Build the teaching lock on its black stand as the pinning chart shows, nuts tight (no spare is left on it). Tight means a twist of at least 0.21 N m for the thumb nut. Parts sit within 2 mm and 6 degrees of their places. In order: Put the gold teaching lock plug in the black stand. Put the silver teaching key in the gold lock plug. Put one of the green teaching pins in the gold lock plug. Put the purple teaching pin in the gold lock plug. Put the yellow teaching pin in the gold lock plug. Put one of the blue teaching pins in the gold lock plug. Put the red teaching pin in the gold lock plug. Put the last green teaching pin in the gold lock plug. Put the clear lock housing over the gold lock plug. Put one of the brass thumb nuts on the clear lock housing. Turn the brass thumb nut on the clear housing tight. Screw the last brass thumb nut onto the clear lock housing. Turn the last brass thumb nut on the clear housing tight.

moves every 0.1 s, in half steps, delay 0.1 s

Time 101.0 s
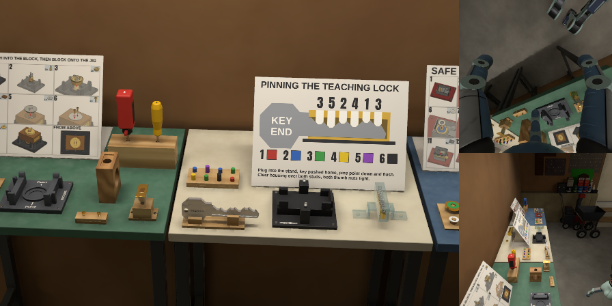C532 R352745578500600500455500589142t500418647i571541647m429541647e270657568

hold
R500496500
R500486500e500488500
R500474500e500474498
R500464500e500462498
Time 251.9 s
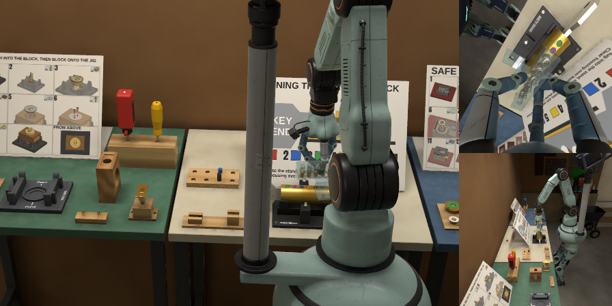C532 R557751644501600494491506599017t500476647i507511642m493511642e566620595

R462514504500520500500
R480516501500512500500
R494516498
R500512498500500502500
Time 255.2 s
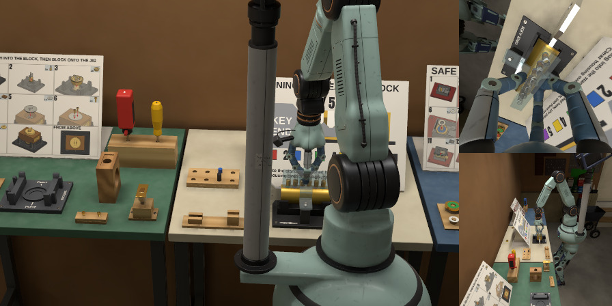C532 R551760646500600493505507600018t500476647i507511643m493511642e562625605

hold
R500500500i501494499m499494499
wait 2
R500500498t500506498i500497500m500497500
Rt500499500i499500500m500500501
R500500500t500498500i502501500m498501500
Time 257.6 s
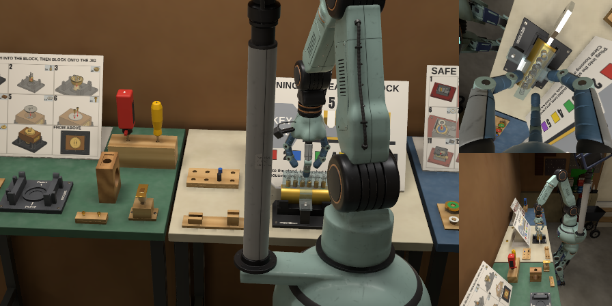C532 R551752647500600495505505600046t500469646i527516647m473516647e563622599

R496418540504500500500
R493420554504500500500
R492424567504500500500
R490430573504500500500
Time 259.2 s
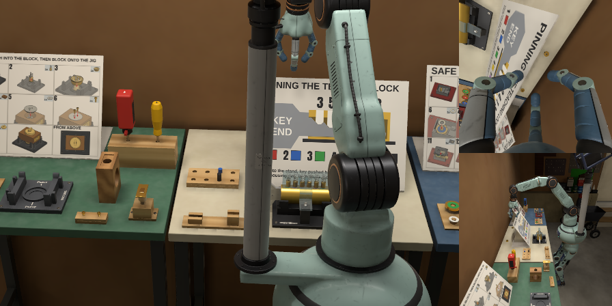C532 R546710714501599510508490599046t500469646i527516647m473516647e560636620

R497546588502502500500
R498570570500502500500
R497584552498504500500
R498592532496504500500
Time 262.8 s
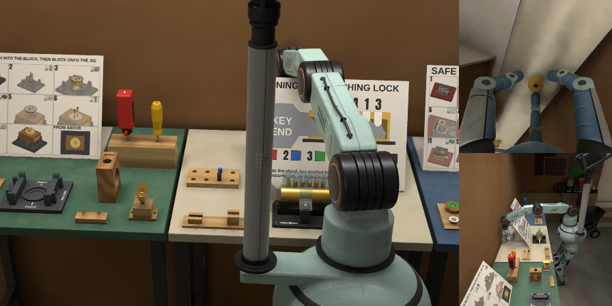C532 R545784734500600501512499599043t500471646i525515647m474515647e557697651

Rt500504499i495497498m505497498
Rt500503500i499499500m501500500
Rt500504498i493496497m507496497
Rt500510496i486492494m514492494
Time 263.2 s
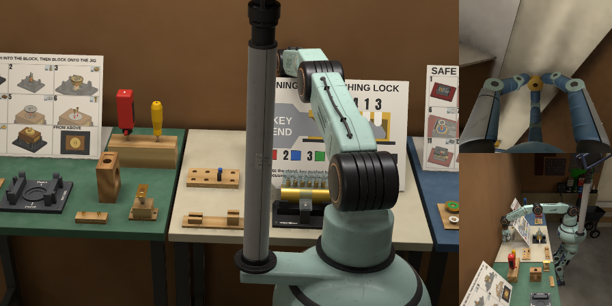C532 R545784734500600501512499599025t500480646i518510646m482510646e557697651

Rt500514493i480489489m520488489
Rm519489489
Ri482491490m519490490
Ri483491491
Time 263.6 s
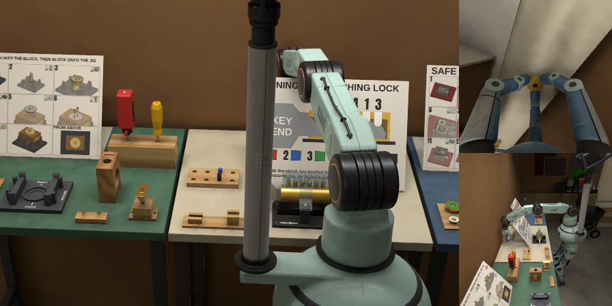C532 R545784734500600501512499599021t500482646i516508646m483509646e557697651

Ri483491490
hold
hold
hold
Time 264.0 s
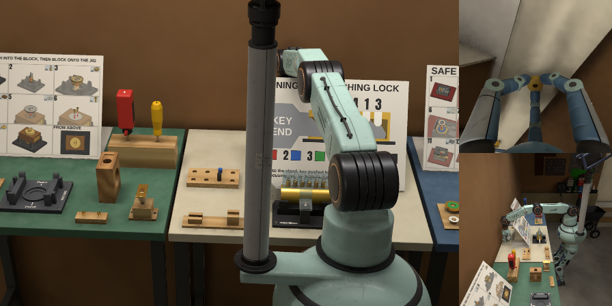C532 R545784734500600501512499599021t500482646i516508646m483509646e557697651

hold
R500496500
R500492500
R500490500
R500488500
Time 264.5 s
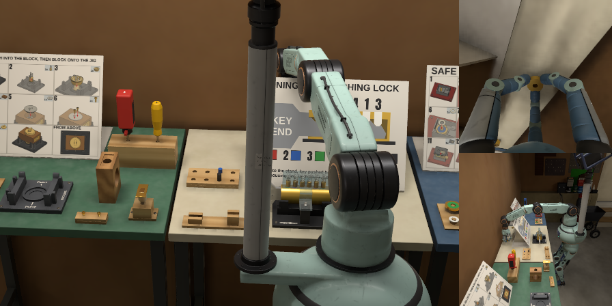C532 R545783734500600501512499599021t500482646i516508646m483509646e557696651

R500490500
R500492500498500500500
hold
hold
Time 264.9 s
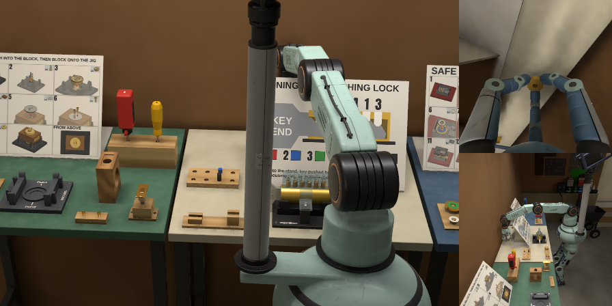C532 R545781734500600500512500599021t500482646i516508646m483509646e557695651

Ri483492491m519490489
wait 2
R500486500
R500470500502500500500
R500454500
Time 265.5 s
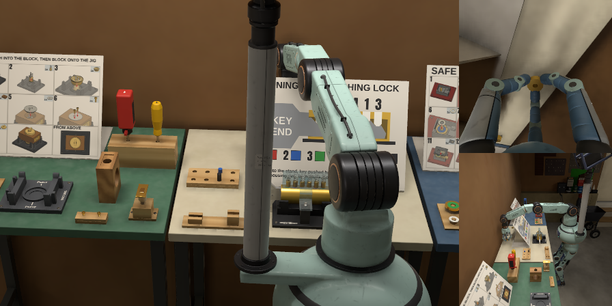C532 R545779735500600500512500599021t500482646i515509646m483509646e557695651

R500442500502500500500
R500426500502500500500
R500410500502500500500
R500404498502500500500
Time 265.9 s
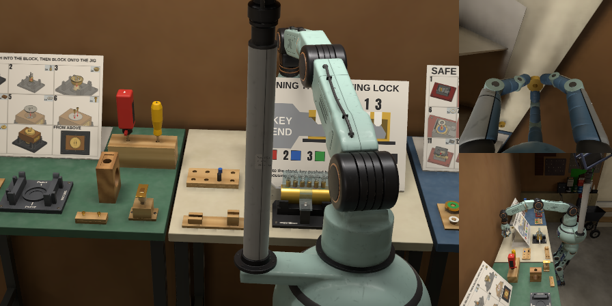C532 R545765735500600502512498599021t500482646i515509646m483509646e557685650

R502406498504500500500
R500404498504500500500
R500406498504500500500
R500408494506498500500
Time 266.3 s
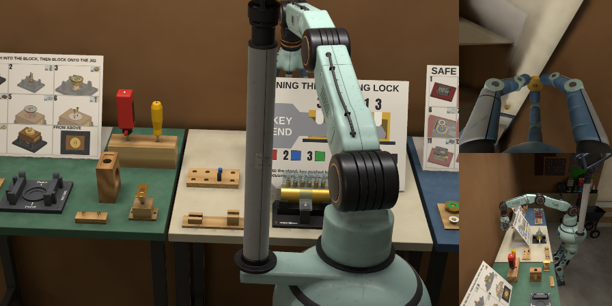C532 R545744734500600505512495599021t500482646i515509646m483509646e558674646

R499408490506498500500
R499406484506498500500
R501410478506498500500i482493491
R502418462504498498500
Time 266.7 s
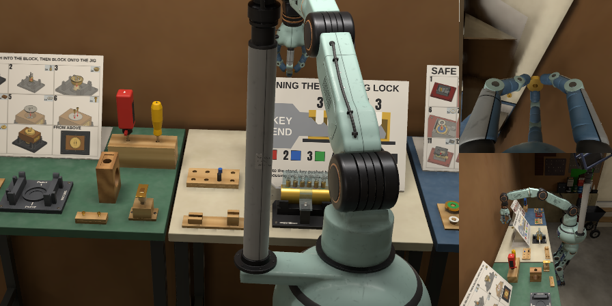C532 R545724732500599510510490599021t500482645i515509646m483509646e558662641

R503430444502498498500
R502448426
R503470414500496500500
R505488410496496500500
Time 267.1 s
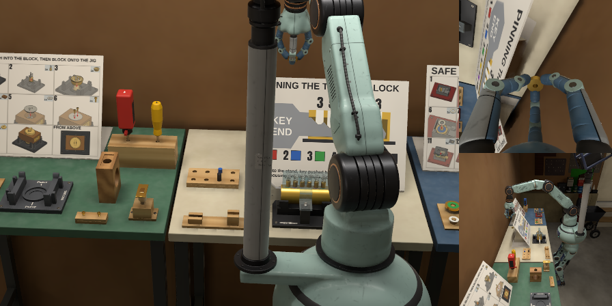C532 R546711719501599513509487599021t500482645i515509646m483509646e559644628

R505498410494496500500
R505502410492496500500
R505502408492496500500
R505508408492498498500
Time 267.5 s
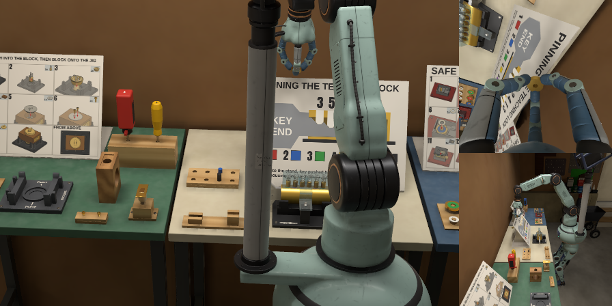C532 R547711699500600509505491599021t500482645i515509646m483509646e562629612

R505514410492498498500
R505526414492498500500
R507536415492498500500
R508542421492498500500
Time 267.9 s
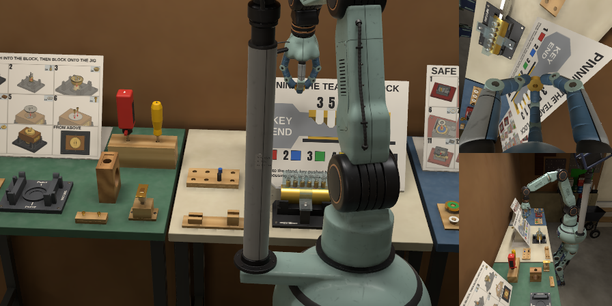C532 R548715679500600505504495600021t500482645i515509646m483509646e564621598

R506546424492498500500i483492491m520491489
R504550424494498500500
R504552424496498500500
R504552422498498500500
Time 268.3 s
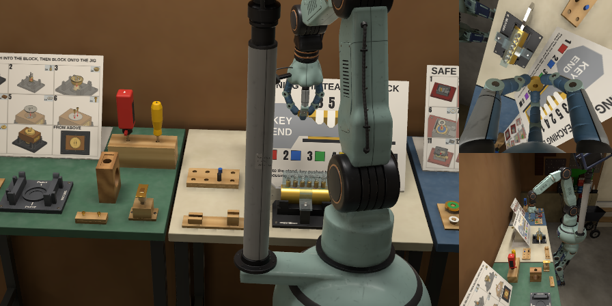C532 R549726662500600501502499600021t500482645i515509646m483509646e565618590

R504552422498496500500
R504552422498496500500
R504554424500496500500
R502558428
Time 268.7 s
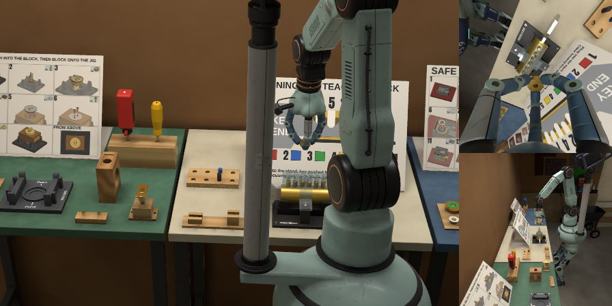C532 R550738645500600500500500600021t500482645i515509646m483509646e566616584

R502562436500498500500
R503572448498498500500
R502580460
R503576478
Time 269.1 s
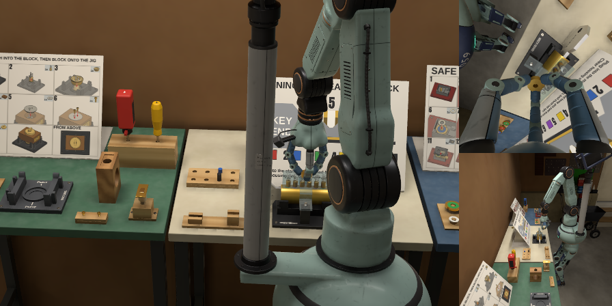C532 R550752632500600500498500600021t500482645i515509646m483509646e565616585

R502564492
R502544498
R502528500
R500516500
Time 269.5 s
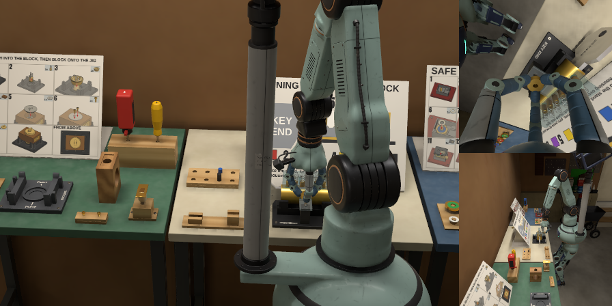C532 R551765630500600500498500600021t500482645i515509646m483509646e561621598

R500510500
R500504500t499512495m520490488
hold
hold
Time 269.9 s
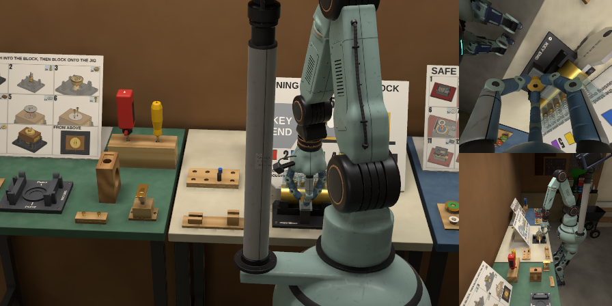C532 R551767630500600500498500600021t500482645i515509646m483509646e560623601

R500502500502500500500
R500506500504500500500t499511495i484493492m519491489
R500506500
R500506500
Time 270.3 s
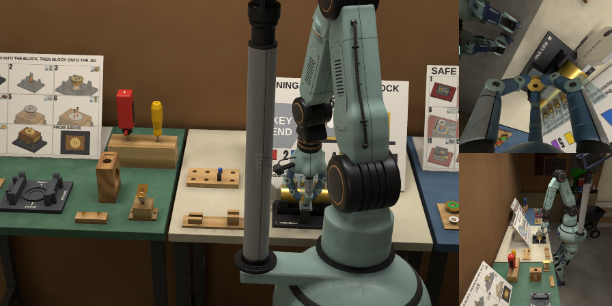C532 R551767630500600502498499600021t500482646i515509646m483509646e560623601

R500504500t499510495i485494492m518491490
R500504500t499510495
Rt499510495
R500502500t499510495
Rt499511495i483493492m521490488
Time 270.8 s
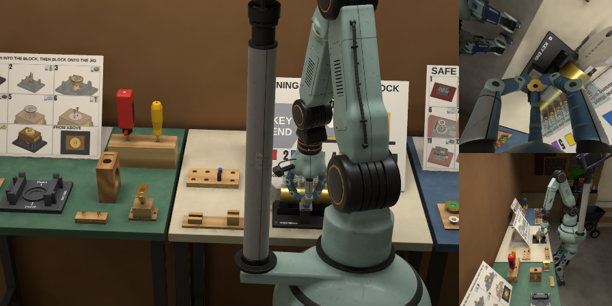C532 R551768630500600502498498600021t500482645i515509646m483510646e560624602

Rt499511495
Rt499511495i483493491
Rt499511495
R500502500500502498500t499511495
R500502500500508498500
R500502500500516500500
R500502500500520502500
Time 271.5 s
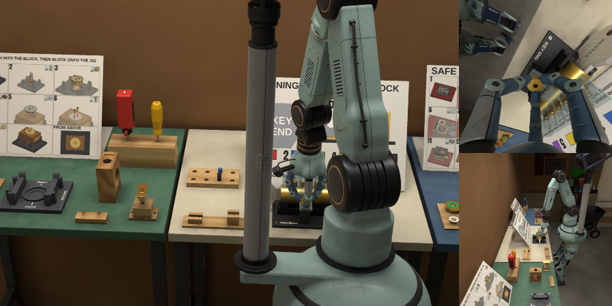C532 R551768630501600502501498600021t500482645i516509646m483510646e560624602

R500502500500520500500
R500502500500516500500
R500502500500512500500
hold
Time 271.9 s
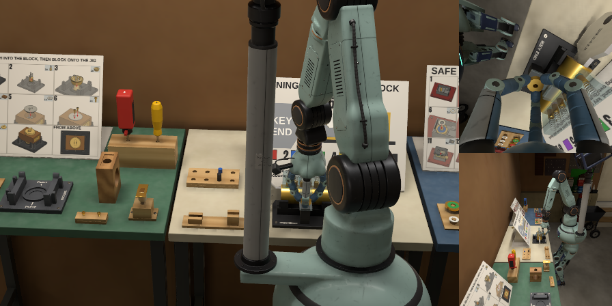C532 R551768630501600502514498599021t500482645i516509646m483510646e560624602

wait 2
R500500500
R500498500
R500498500t499511494i482495491m520489488
R500496500
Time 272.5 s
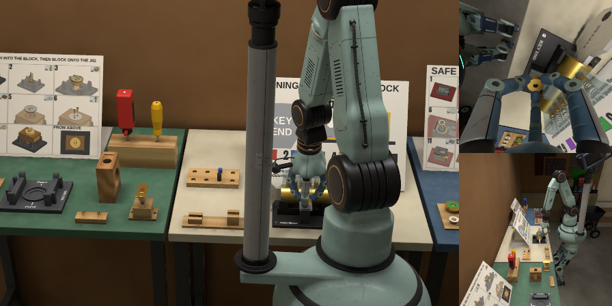C532 R551768630501600502517498599021t500482645i516509646m483510646e560624602

hold
Rt499511495
hold
hold
R500494500
hold
R500494500
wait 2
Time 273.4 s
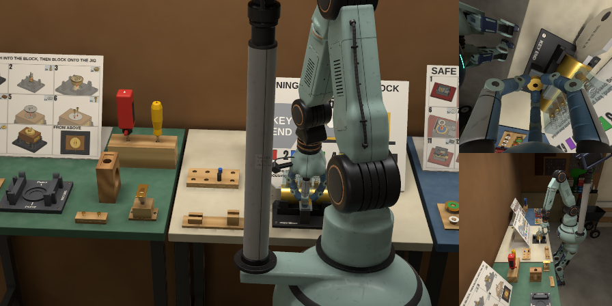C532 R551768630501600502517498599021t500482645i516509646m483509646e560623602

R500496500t499506497i491497496m511494494
R500496498t500501500i499500500m501500500
Rt500498500i502501500m498501500
R500496498t500497500i502501500m498501500
R500490498
R500486498500496500500t500499500
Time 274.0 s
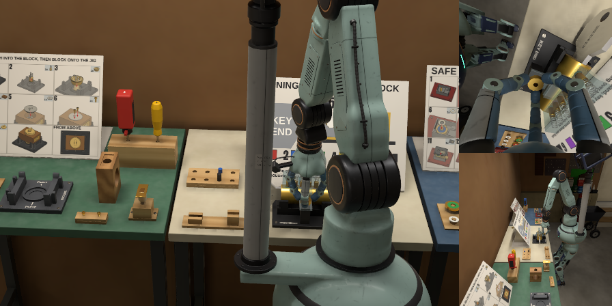C532 R551767630501600502517498599027t500480646i518510647m481511647e560623601

R498486496498492500500i501501500
R494488496496488502500t500499500i502501500
R486492497494486502500t500498501m499501500
R482498495492486500500
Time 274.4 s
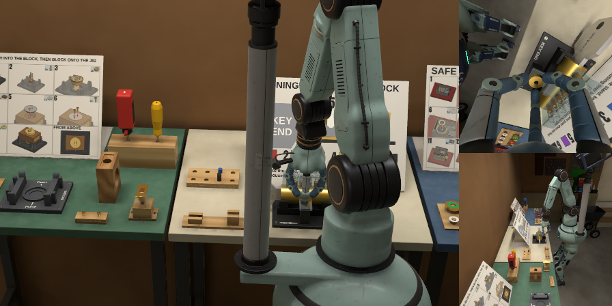C532 R550764629500600500510500600028t500479646i519511646m481511646e561622598

R486502497
R492504498
R496506498
R498506498
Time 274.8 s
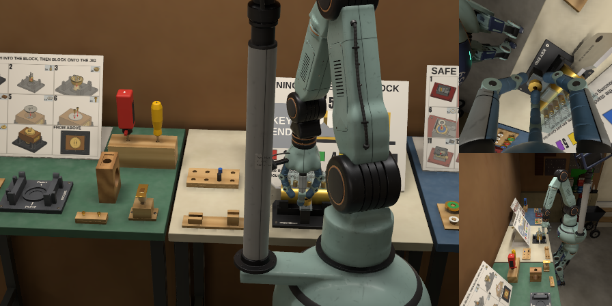C532 R547765629500600497505503600030t500477647i520511647m480512646e559622599

hold
R500504500498500500500
hold
Rm500500501
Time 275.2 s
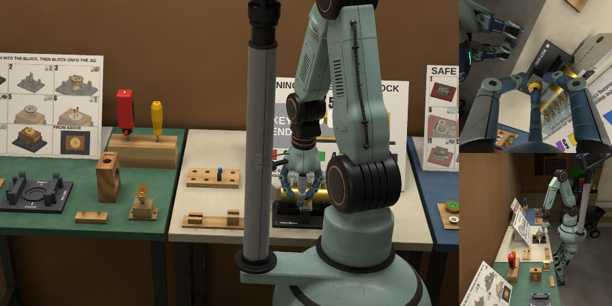C532 R547765629500600497505503600030t500477647i520511647m480512646e559622599

hold
R500504494
R499504490
R497504486
R495504486m499497501
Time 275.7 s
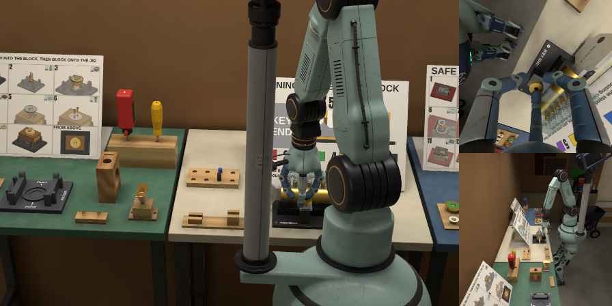C532 R547765628500600497505503600031t500477647i520511647m480514646e559622599

R495506486m500495501
R493506488
R491506488m500493501
R489508491m501492500
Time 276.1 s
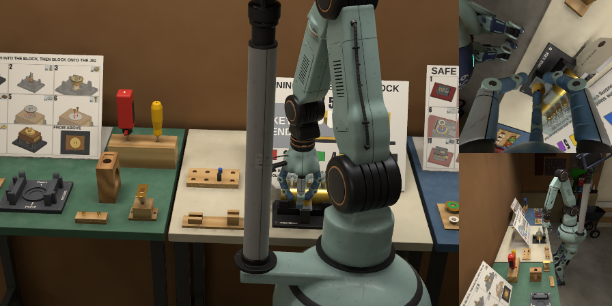C532 R546765626501600497505502600033t500477647i520511647m479516647e559622598

R488508495m502491499
R488508497m503490499
R488508501m505490498
R490508503m507490498
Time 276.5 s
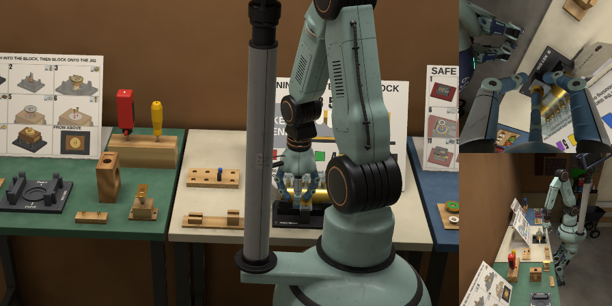C532 R544765626501600498505502600034t500477647i520511647m474515648e558622597

R490510505m510491497
R492510506m512492496
R494508508m514492496
R498508508m516495496
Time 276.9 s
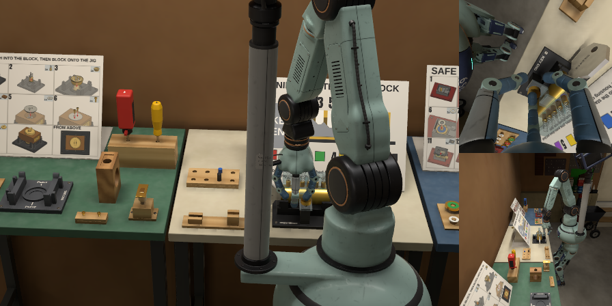C532 R543765627501600497505503600035t500477647i520511647m471509648e557622598

R500508508m518497496
R502508508m519499495
R504506506m519501495
R506506504m518503496
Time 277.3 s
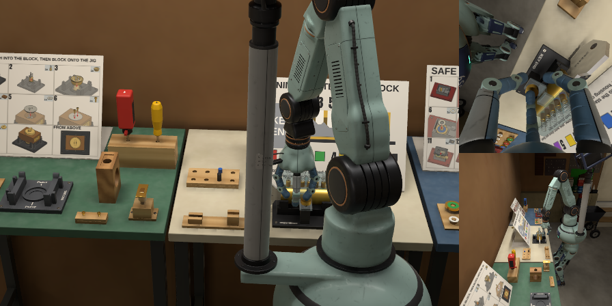C532 R544765629501600497505503600032t500477647i520511647m474503647e557623599

R506504502m517505496
R506504500m515506497
R506504498m513507497
R504504496m510506498
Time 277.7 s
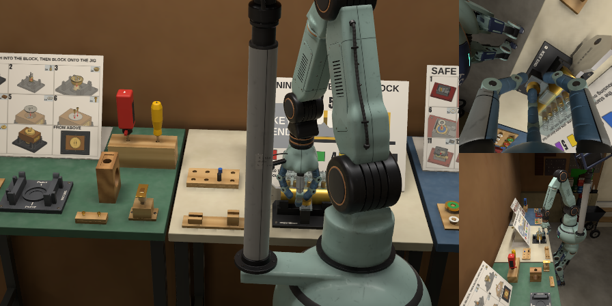C532 R546765629501600496505504600028t500477647i520511647m482505645e558623600

Rm508507498
R498502500m506507499
Rm505508499
Rm504508500
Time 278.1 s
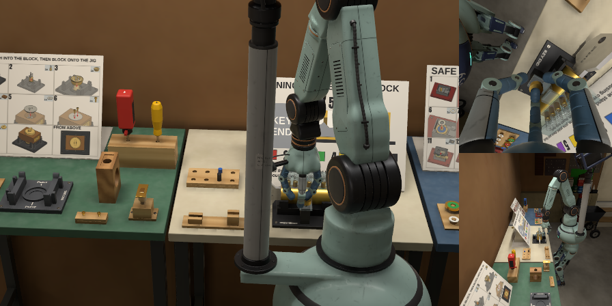C532 R547766628500600496505504600026t500477647i520511647m485509645e559623600

Rt500498500i501501500m502509500
R496500502m501509501
R494498502m499509501
R494496502m499509502
R500492504498500502500m499509501
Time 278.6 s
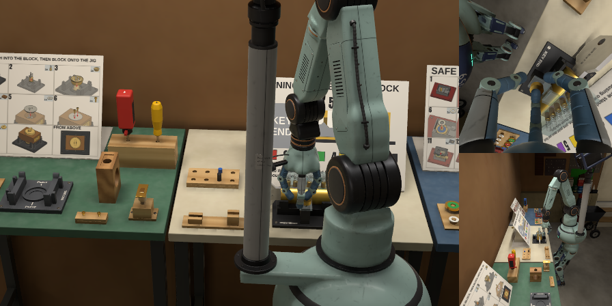C532 R546765628500600496505504600031t500475647i521512647m484512645e559622599

R514492505492500500500m496500501
R527496509492500500500m495495501
R522504507494500500500
R512508503496500500500
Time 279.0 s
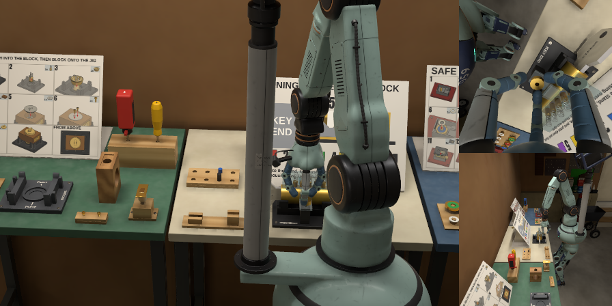C532 R550764629499600492505508600034t500475647i521512647m480515647e561622600

R504514502
R502516500
R500514500
R500512500
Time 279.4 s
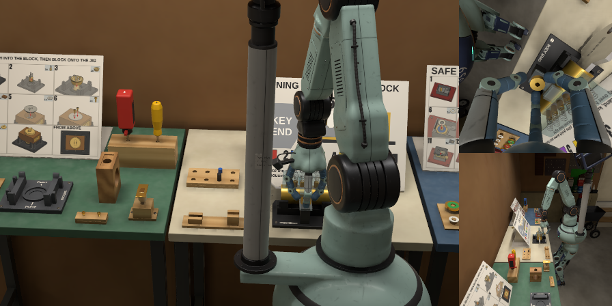C532 R551767629499600491505509599034t500475647i521512647m479513647e561624603

hold
hold
hold
R494500498
R488500497
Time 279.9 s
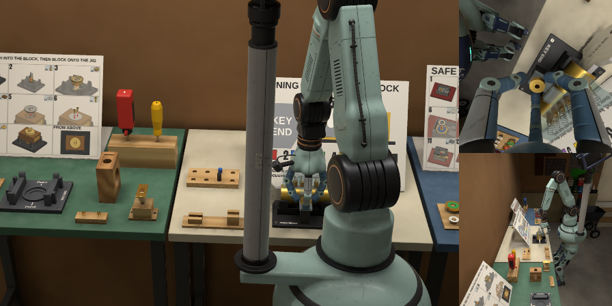C532 R551768629500600491505509599034t500475647i521512647m479513647e560625604

R492500492
R499502486
R499502482m504497498
R497500482m505496498
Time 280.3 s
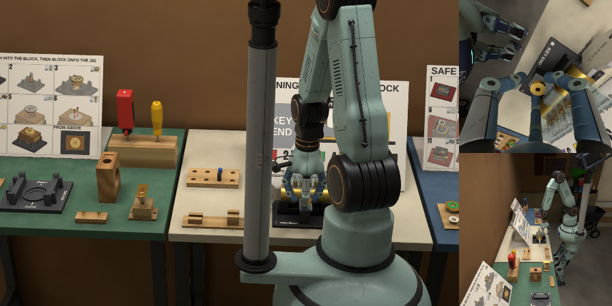C532 R549768628500600491505509599036t500475647i521512647m475515648e560625604

R493500482
R491502482m507495497
R489500483m508495497
R491500482m508496497
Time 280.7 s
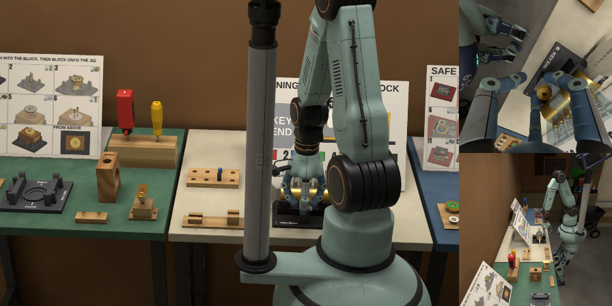C532 R548768624500600491505509599036t500475647i521512647m475513647e559624603

R507500488
R522500495m499501501
R528500500m497502502
R526500501m497503502
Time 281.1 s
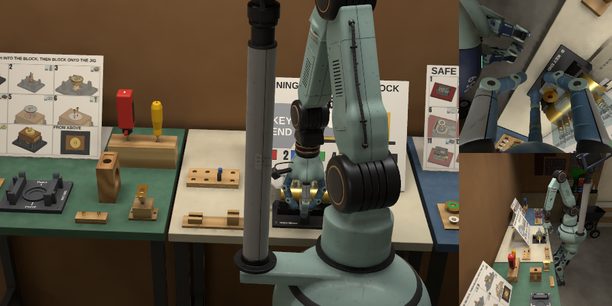C532 R549768622500600491505509599031t500475647i521512647m482510645e559623602

R514502507m498502501
R501502514
R495500516
R493500516
